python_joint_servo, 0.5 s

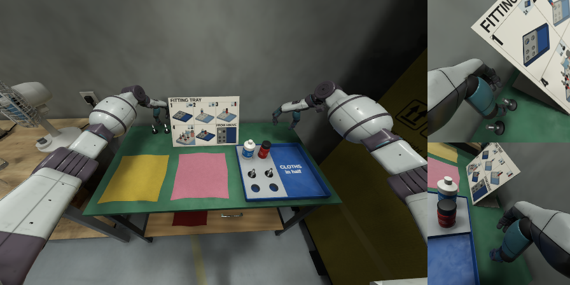R joints 66 51 -38 72 88 -72 -47, 794 -437 159, 0 1 -100, 61 79 0, 61, tips 21 17 153, 30 99 155, 6 99 155. L joints 75 29 -43 53 65 -61 -25, 943 288 110, 0 0 -100, -84 54 0, 50, tips 22 -22 153, 34 -93 155, 9 -93 154. Torso joints 524. Base. Head -3 46. Camera 162 -4 680, 70 -3 -72, -5 -100 0
right.servo_j([1.156, 0.890, -0.669, 1.254, 1.534, -1.262, -0.816])
right.gripper.move(0.061)
right.move_thumb(0.021, 0.017, 0.153)
right.move_index(0.030, 0.099, 0.155)
right.move_middle(0.006, 0.099, 0.155)
left.servo_j([1.309, 0.508, -0.746, 0.931, 1.135, -1.073, -0.443])
left.gripper.move(0.050)
left.move_thumb(0.022, -0.022, 0.153)
left.move_index(0.034, -0.093, 0.155)
left.move_middle(0.009, -0.093, 0.154)
torso.move(0.524)
base.move(0.000, 0.000, 0.000)
head.move(-0.048, 0.800)

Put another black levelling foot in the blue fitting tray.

right.servo_j([1.156, 0.890, -0.668, 1.255, 1.534, -1.262, -0.815])
right.move_thumb(0.022, 0.018, 0.153)
right.move_middle(0.006, 0.098, 0.155)
left.servo_j([1.270, 0.480, -0.737, 0.864, 1.137, -1.010, -0.503])
left.gripper.move(0.019)
left.move_thumb(0.022, -0.039, 0.153)
left.move_index(0.034, -0.075, 0.155)
left.move_middle(0.009, -0.076, 0.154)
head.move(-0.049, 0.800)
